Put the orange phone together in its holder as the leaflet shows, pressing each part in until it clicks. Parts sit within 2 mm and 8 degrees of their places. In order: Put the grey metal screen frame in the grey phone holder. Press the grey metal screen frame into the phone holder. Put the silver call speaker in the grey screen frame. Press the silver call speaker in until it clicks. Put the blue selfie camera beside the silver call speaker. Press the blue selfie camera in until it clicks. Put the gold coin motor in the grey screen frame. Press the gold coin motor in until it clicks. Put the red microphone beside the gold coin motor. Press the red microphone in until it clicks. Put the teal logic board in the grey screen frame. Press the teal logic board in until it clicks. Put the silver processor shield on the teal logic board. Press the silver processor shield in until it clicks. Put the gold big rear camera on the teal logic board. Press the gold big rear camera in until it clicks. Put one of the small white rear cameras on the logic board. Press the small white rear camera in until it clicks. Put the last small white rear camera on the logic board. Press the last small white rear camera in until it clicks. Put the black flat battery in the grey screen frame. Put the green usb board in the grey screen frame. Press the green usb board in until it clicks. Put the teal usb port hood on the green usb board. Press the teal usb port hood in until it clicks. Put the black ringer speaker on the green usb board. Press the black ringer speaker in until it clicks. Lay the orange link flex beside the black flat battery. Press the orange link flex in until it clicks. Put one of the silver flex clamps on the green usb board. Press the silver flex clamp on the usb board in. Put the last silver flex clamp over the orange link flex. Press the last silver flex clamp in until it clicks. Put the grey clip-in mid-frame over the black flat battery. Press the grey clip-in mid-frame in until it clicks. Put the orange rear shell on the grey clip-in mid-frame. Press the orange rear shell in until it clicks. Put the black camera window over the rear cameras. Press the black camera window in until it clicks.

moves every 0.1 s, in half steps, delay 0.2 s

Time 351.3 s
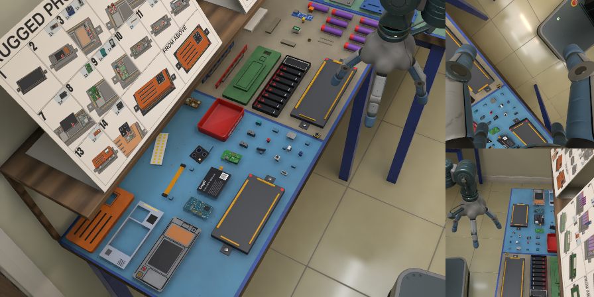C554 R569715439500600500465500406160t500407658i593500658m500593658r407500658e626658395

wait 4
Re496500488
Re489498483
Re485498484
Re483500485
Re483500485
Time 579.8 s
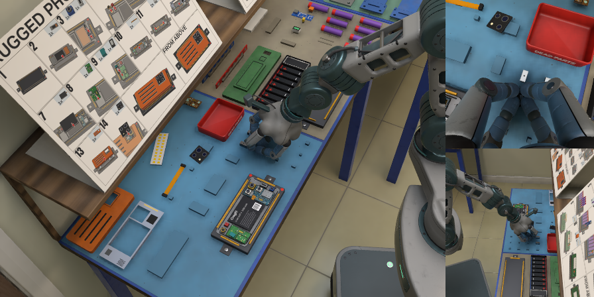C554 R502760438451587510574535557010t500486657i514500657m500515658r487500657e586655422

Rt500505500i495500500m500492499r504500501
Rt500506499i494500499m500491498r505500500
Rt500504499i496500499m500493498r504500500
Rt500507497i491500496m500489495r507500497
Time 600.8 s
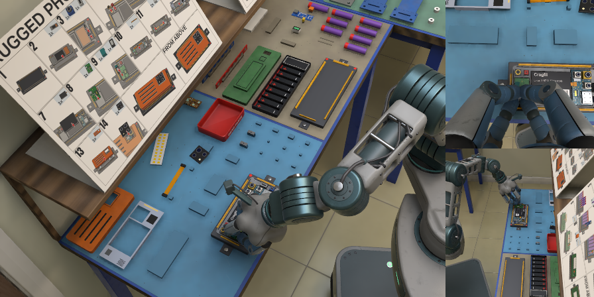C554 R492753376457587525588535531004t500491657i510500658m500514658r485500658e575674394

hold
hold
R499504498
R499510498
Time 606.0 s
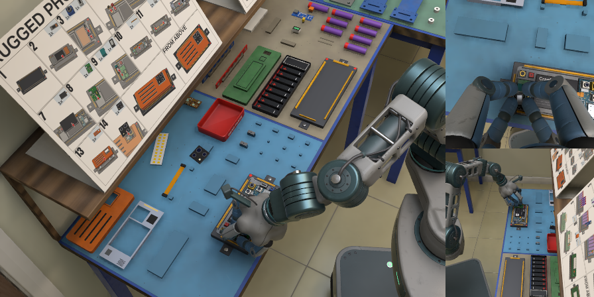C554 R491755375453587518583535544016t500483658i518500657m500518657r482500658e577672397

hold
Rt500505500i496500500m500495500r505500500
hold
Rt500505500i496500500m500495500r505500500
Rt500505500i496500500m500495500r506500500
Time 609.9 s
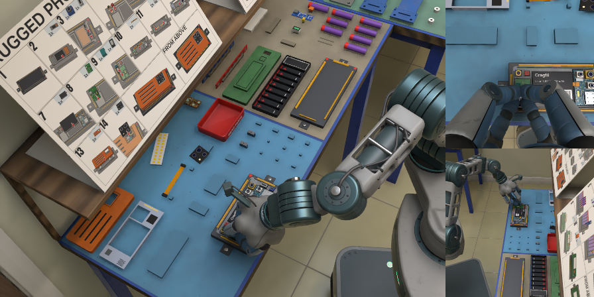C554 R491754375457587525589535531004t500491658i511500658m500515658r486500658e574674393

R500504500
R500504500
R501504502
R501504502
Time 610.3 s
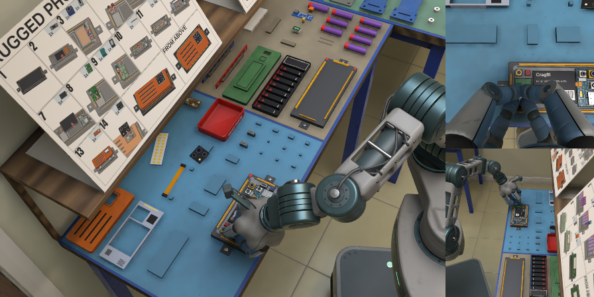C554 R491755375457587525589535531004t500491658i511500658m500515658r486500658e574676392

R500504500
R502504499
R499504498
R499506498
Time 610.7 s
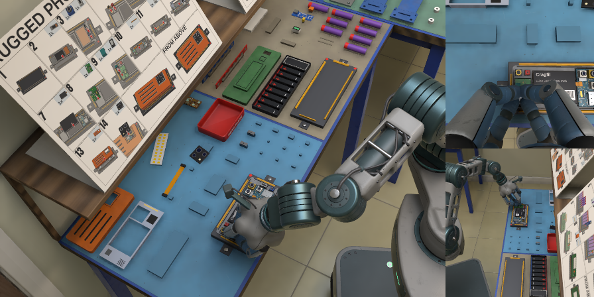C554 R491756375457587525588535531004t500491658i511500658m500514658r486500658e575676392

hold
R500506500
R500504500t500504497i494500496m500493496r508500495
R500500500t500496499i501500498m500499499r502500498
R500494500t500491499i506500499m500503500r497500499
R502486499t500493500i505500500
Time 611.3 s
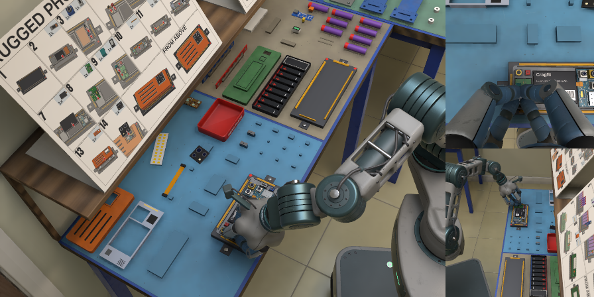C554 R491756375457587525588535531004t500491658i511500658m500514657r486500658e574676392

R502480499t500484501i515500501m500515500r485500500
R500480500t500485500i515500500m500515500r485500500e506502500
R498484501t500489500i512500500
R500490500m500505500
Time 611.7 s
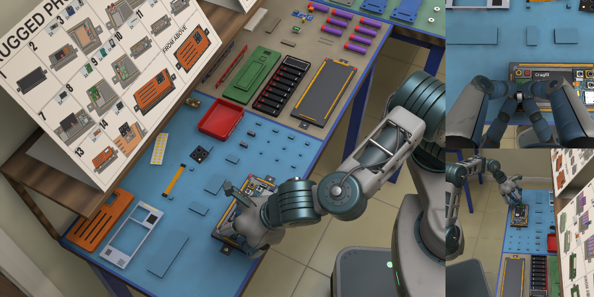C554 R491753375457587525588535531026t500477658i522500658m500523657r478500657e575675393

R498494501
hold
R500500500
hold
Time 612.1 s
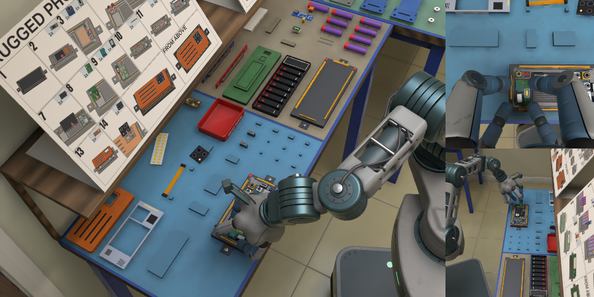C554 R491751375457587525589535531041t500470657i530500657m500530657r469500657e575676393

R497500499
R483502490
R469504483501500502500
R475510487
R491512495
R500510500
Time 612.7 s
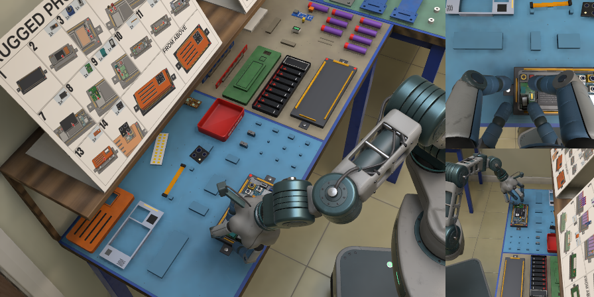C554 R487751373457587525588535531041t500470657i530500657m500530657r469500657e572677391

R500508500
hold
R503502501
R502502499
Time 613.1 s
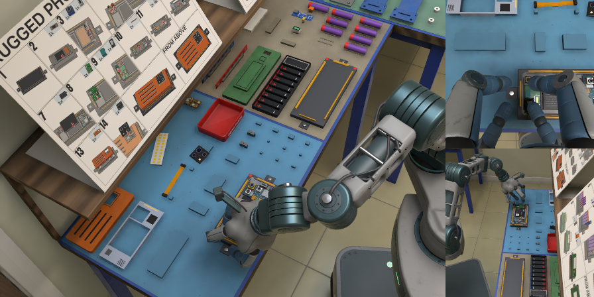C554 R486753373456586525588536531041t500470657i530500657m500530657r469500657e571678390

R499502498
R497502499
R498502501
R500504500m500502501
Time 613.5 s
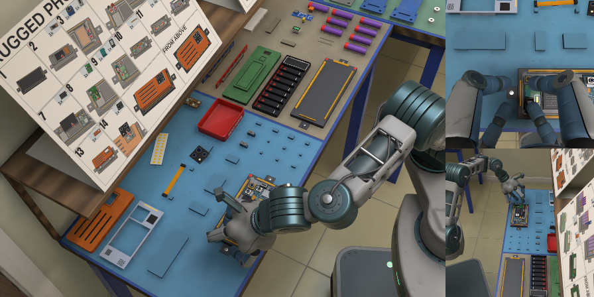C554 R486754373456586525588536531041t500470657i530500657m500530657r469500657e571678390

R500508500
R500510500
R500510500
R499510498m500504502
R499508498m500506502
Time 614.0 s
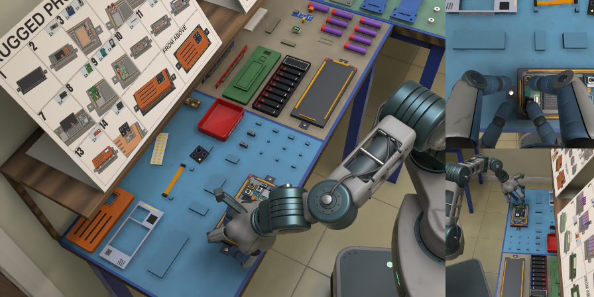C554 R487754373457586525588535531039t500470657i530500657m500528656r469500657e571678390

R500502500m500507503
R502498504
R503494503m500508503
R506492500
R504490498m500506502
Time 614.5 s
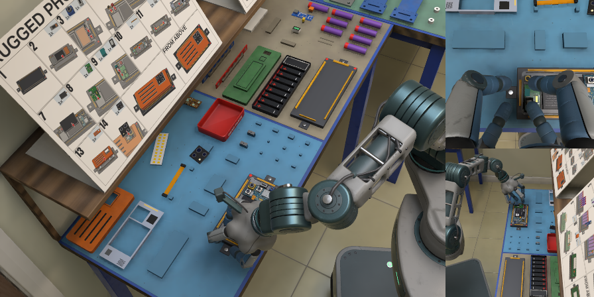C554 R487754373457586525588535531039t500470657i530500657m500528657r469500657e571678390

R503486501m500501500
R504478516m500497499
R506474526m500496498
R505482522
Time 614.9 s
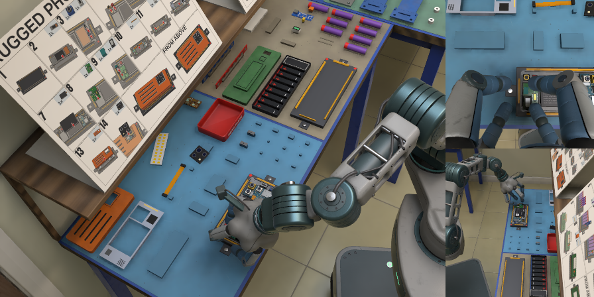C554 R488752373456586525588535531046t500470657i530500657m500535659r469500657e572677391

hold
Rm500499500
hold
R498500496
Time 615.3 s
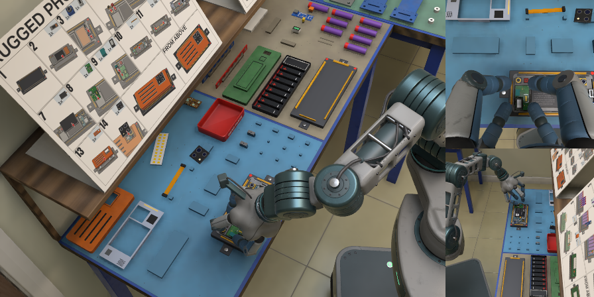C554 R489748377456586525588536531042t500470657i530500657m500531657r469500657e574675393

R491510484
R482520473
R486522478
R496518491
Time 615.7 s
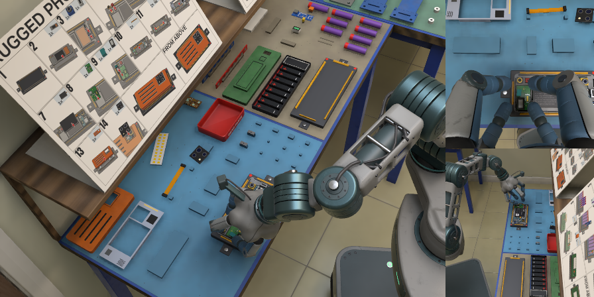C554 R488749376456586525588536531042t500470657i530500657m500531658r469500657e573676392

R500510500
R501508502
R503506501
hold
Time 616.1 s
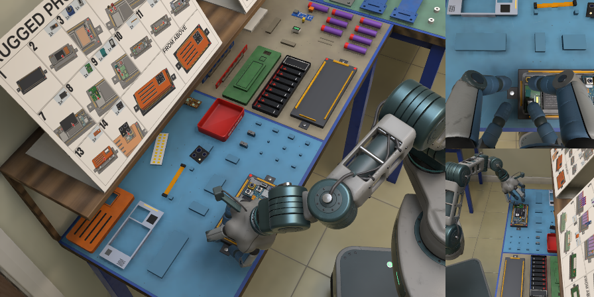C554 R486753373456586525588536531042t500470657i530500657m500531658r469500657e571678390

R499500498
R498500496
R497502499
R499502503
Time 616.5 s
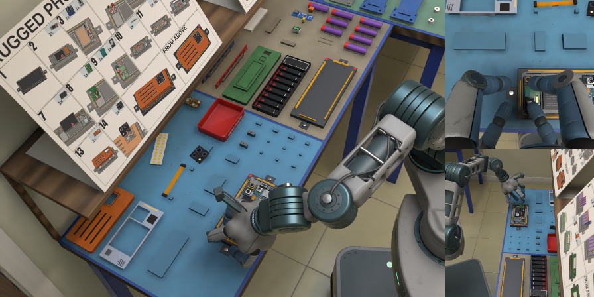C554 R486754373456586525588536531042t500470657i530500657m500531658r469500657e571678390

R501504502
R502506499
R502508499
R501510497
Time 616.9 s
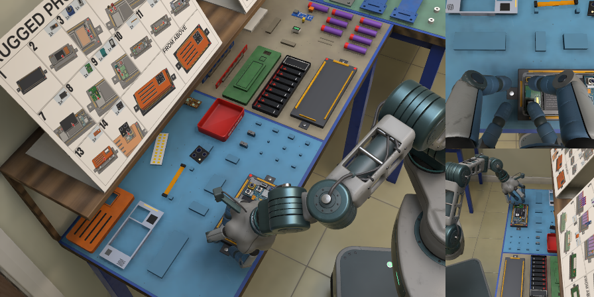C554 R486754373456586525588536531041t500470657i530500657m500530657r469500657e571678390

Rm500503501
Rm500505502
R500502500
R501496502m500507503
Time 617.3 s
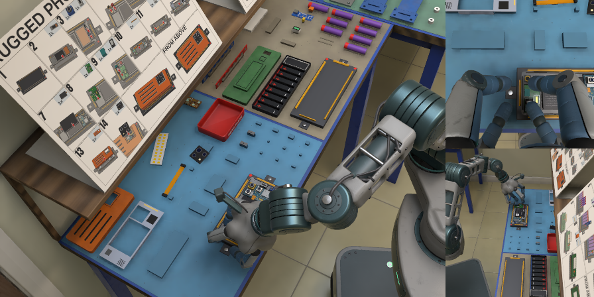C554 R487755373457586526588535531038t500470657i530500657m500527656r469500657e571678390

R503492503m500507503
R506490500t500498500i501500500m500508502r499500500
R504490498
R501486502t500499500i501500500m500500499
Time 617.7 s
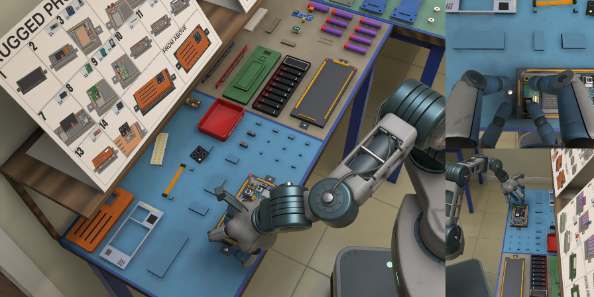C554 R487753373456586525588535531043t500470657i530500657m500532658r469500657e571677391

R504478516m500497499
R506472526
R505480522500502500500
hold
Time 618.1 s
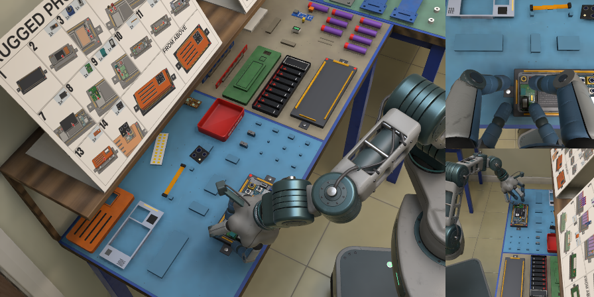C554 R488750375456586525588536531046t500468658i531500658m500533658r468500657e573676392

R500502500
hold
R498500501t500494500i506500500m500505500r494500500
R483494516505498507500t500482500i518500500m500517500r482500500
R463490535509498516500t500473500i529500500m500528500r471500500
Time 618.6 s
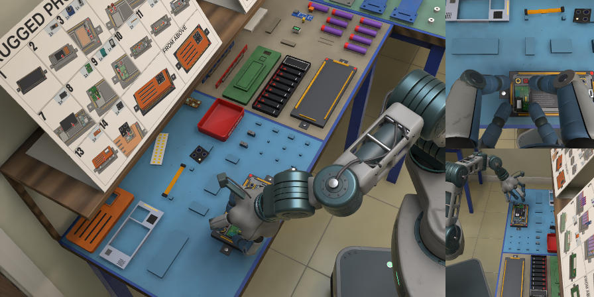C554 R488748377457586525588536530045t500468658i531500658m500532658r468500657e574675393

R442490557510496519500t500466500i536500500m500535500r465500500
R426492572510496519500t500472500i530500500m500530500r471500500
R421494579510496518500m500519499
R420494582507496517500i508500499e474520522
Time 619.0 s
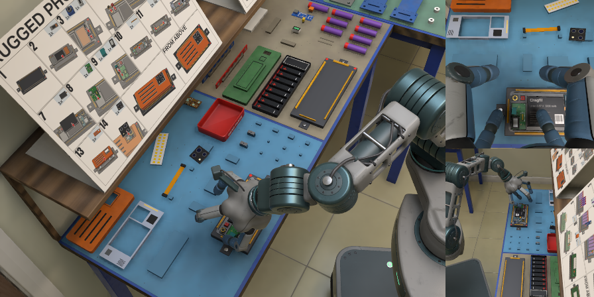C554 R481746384449581529584542534099t500440658i558500658m500558658r442500658e573675395

R420496582506496515500
R420498582505496511500
R416500579503496507500
R420500577502496506500r499500500
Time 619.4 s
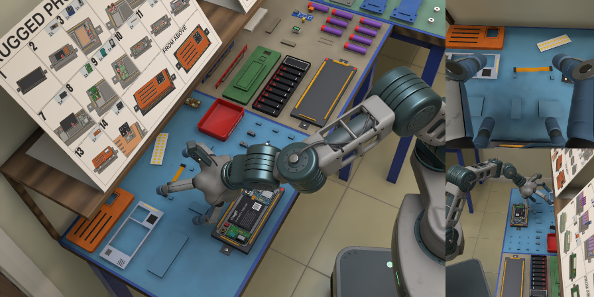C554 R463745402439573533579548539134t500423658i576500658m500576658r424500658e566679399

R436502564498496501500
R455502543497496497500
R478500520
R494500507
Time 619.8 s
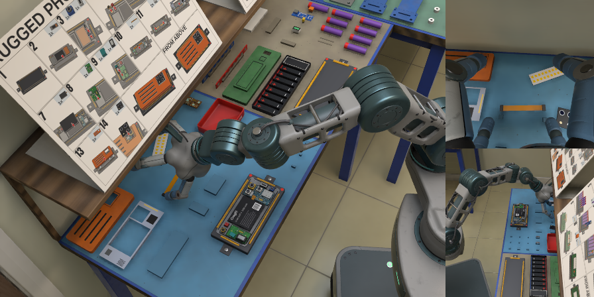C554 R447745418437571532577549541134t500423658i576500657m500577657r424500658e556684405

hold
hold
R498512501
R498524501
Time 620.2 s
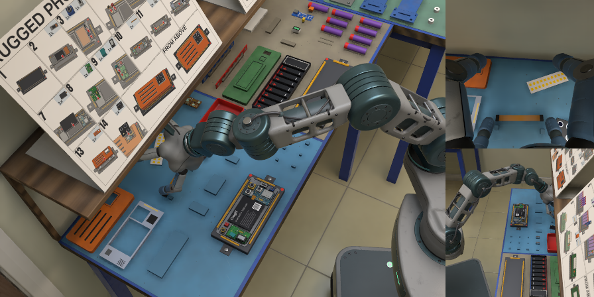C554 R444746421437572530577549542134t500423658i576500657m500577657r424500658e554684407

R499528503
R500522500
R502516499
R500512500
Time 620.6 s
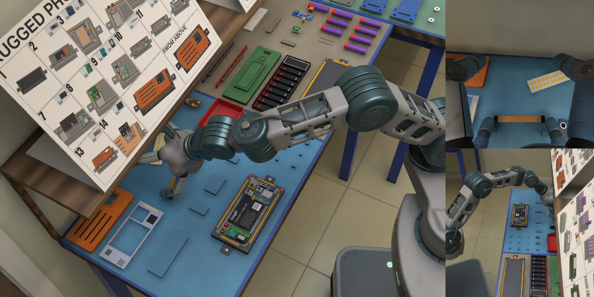C554 R444750421437572531577549541134t500423658i576500657m500577657r424500658e553686407

R500510500
R500508500t500505500i494500500m500494500r505500500
Rt500511500i489500500m500488500r511500500
Rm500489500
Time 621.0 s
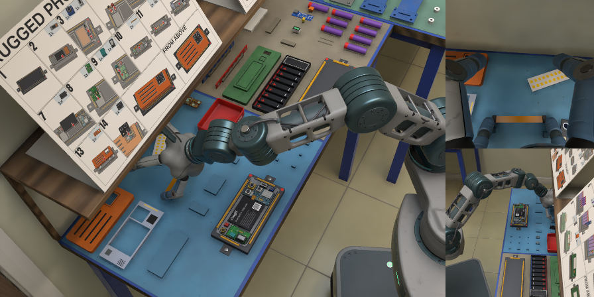C554 R444753421437572531577549542134t500423658i576500657m500577657r424500658e552687407

Rt500501500i496500501m500496501r504500501
Rt500502500i492500501m500489501r510500501
Rr511500501
Ri494500500
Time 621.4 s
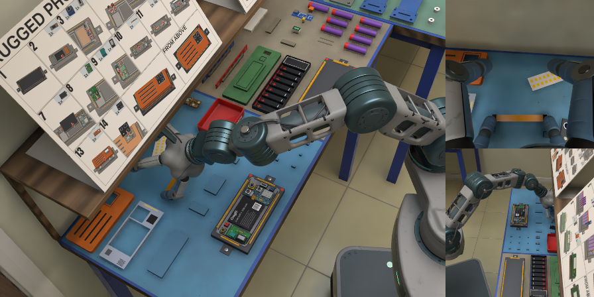C554 R444753421437572530577549542119t500433658i567500658m500571657r428500658e552687407

hold
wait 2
R500498500
R500494500
R500488500
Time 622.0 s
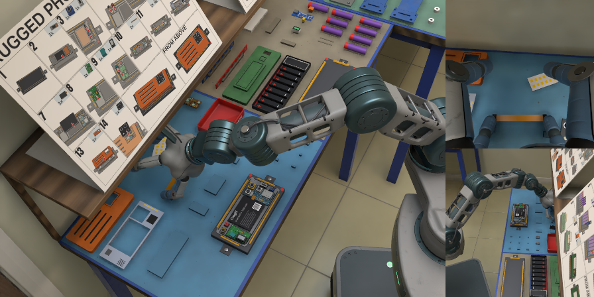C554 R444753421437572530577549542117t500434658i560500658m500571658r428500658e552687407

R500486500
R500484500
R500486500
R500490500
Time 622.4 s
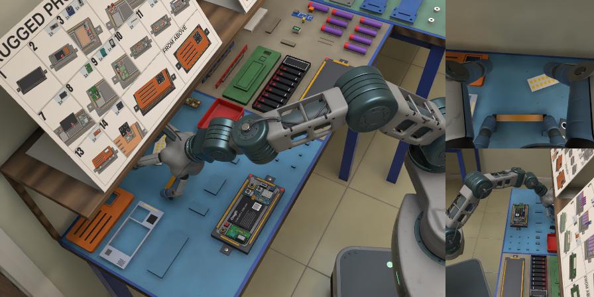C554 R444751421437572530577549542117t500434658i560500658m500571658r428500658e553686407

hold
hold
hold
R501498482
R503496462
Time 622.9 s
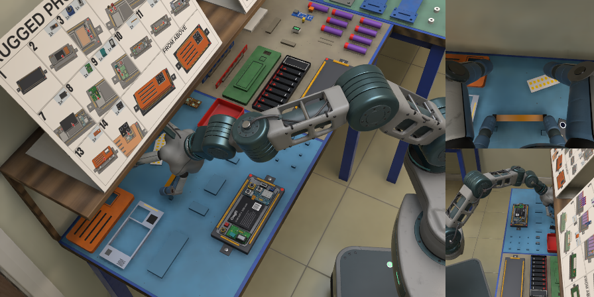C554 R444749421437572530577549542117t500434658i560500658m500571658r428500658e553685407

R505496439499502498500e498506470
R506498428499504498500
R507498423500504500500
R508498421500504500500
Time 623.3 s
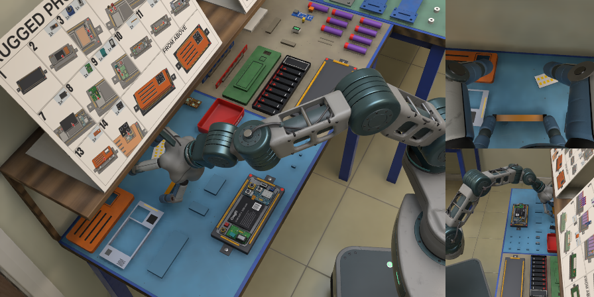C554 R445748413438572530577549541117t500434658i560500658m500571658r428500658e553685404

R508500421500504500500
R506500422502504499500
R506500422502504499500
R506502422500504500500
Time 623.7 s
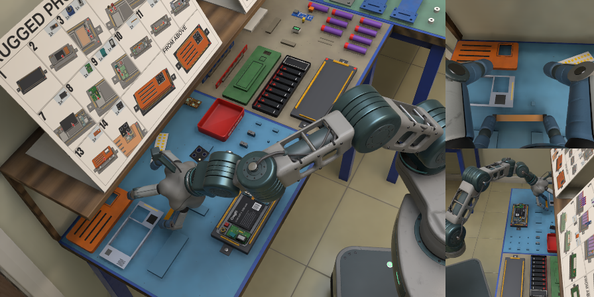C554 R446748396439572532578549539117t500434658i560500658m500571658r428500658e551686394

R506504422500504500500
R506504426500504500500
R505504441
R504504459
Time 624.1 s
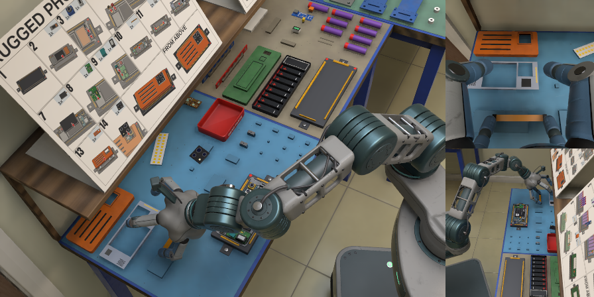C554 R448748379439572534579549537117t500434658i560500658m500571658r428500658e547688384

R502504480
hold
hold
hold
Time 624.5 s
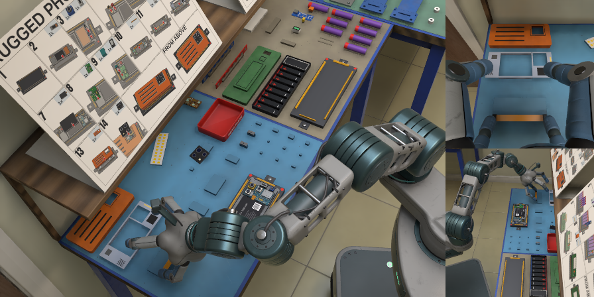C554 R449749370440572534579549536117t500434658i560500658m500571658r428500658e545689377

hold
R503502501
R503506501
R503506501
R502506499
R499506498
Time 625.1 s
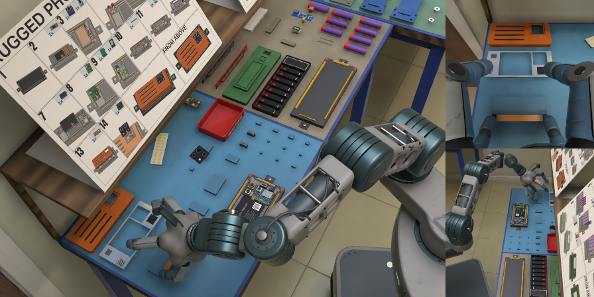C554 R449750370440572534580549536117t500434658i560500658m500571658r428500658e545689377

hold
hold
hold
hold
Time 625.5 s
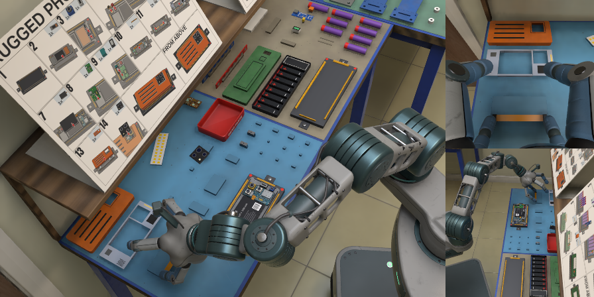C554 R449751370440572534580549536117t500434658i560500658m500571658r428500658e545690377

Rt500497500i505500500m500494501r506500501
Rt500490500i514500500m500503500r497500500
Rt500486500i520500500m500509500r491500500
Rt500488499i516500499m500511499r490500499
hold
Rm500504500r497500500
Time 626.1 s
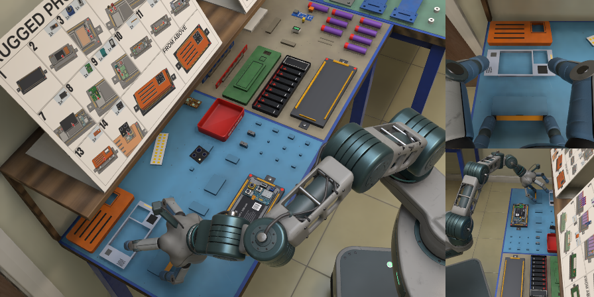C554 R449751370440572534579549536129t500425658i572500659m500573658r426500658e545690377

Rm500501500r499500500
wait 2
R501498502
R501494502
R502488499
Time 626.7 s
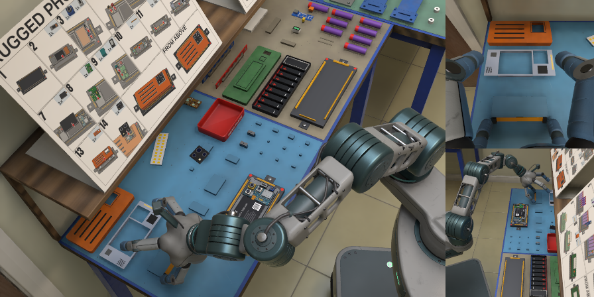C554 R449751370440572534579549536143t500419657i581500657m500581657r419500658e545690377

R501482497
R500478500
hold
R499494503
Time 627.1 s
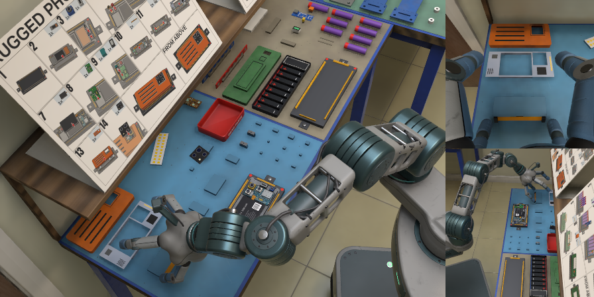C554 R449748370440572534579549536143t500419657i581500657m500581657r419500658e546689377

hold
hold
R504502498499482498500t500507500i494500500m500494500r506500500
R505506496498460494500t500513500i488500500m500488500r512500500
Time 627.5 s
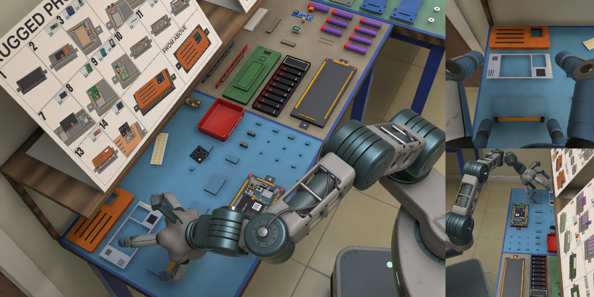C554 R449747370440572534579549536143t500419657i581500657m500581657r419500658e546688378

R508508499498438490500t500513500i488500500m500488500r512500500e550480577
R508512494497424488500t500513500i488500500m500488500r512500500
R509512492496416486500t500513500i488500500m500488500r512500500
R511514491498414486500t500513500i488500500m500488500r512500500
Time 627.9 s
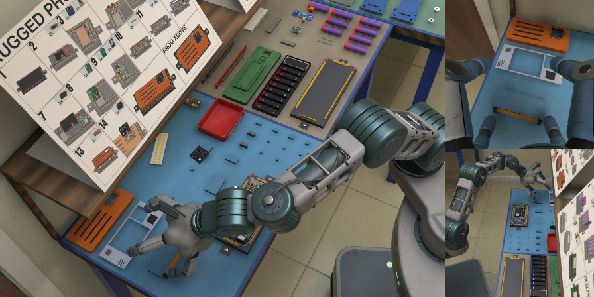C554 R450748369436576513566545560119t500432657i570500657m500570657r430500658e552685387

R508514492501414487500t500512500i488500500m500488500r512500500
R506514493501414487500t500512500i488500500m500488500r512500500
R506514493503414488500t500512500i488500500m500488500r512500500e438534548
R504514494506418489500t500512500i488500500m500488500r512500500
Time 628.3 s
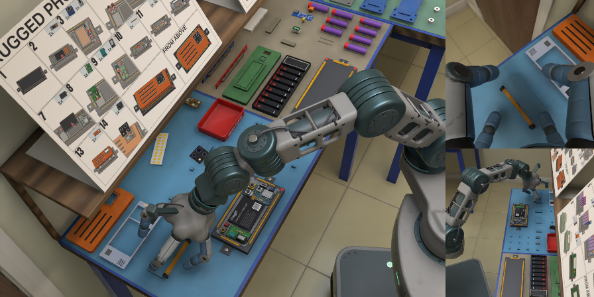C554 R452751366447582477522539589089t500448657i556500658m500556657r444500658e554683402

R505512496505434491500t500512500i488500500m500488500r512500500
R503512497502452495500t500512500i488500500m500488500r513500500
R506514498501474497500t500505500i488500500m500488500r513500500
R506516498t500505500i494500500m500493500r506500500
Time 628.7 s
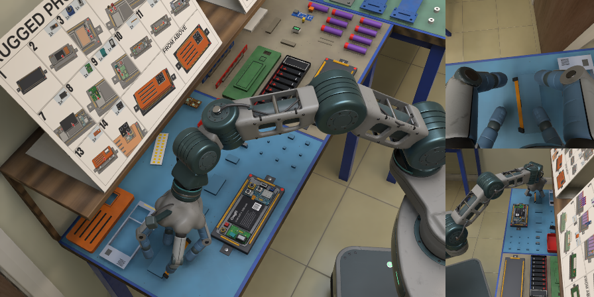C554 R453754364471586459476535590059t500463657i541500658m500542658r458500658e540689409

R507516495499498498500i494500500m500495500r506500500
R507512495t500502500i497500499m500497499r504500499
R508508494t500506498i489500497m500490497r511500497
R510504493t500502499i497500499m500497499r503500499
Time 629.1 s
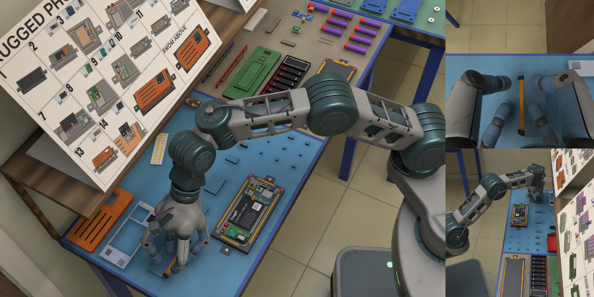C554 R455757363475587457470535588044t500470657i532500658m500533658r468500658e537691410

R509500496t500499501i501500501m500500501r499500501
R506500498
R504498498t500498501
R503498497
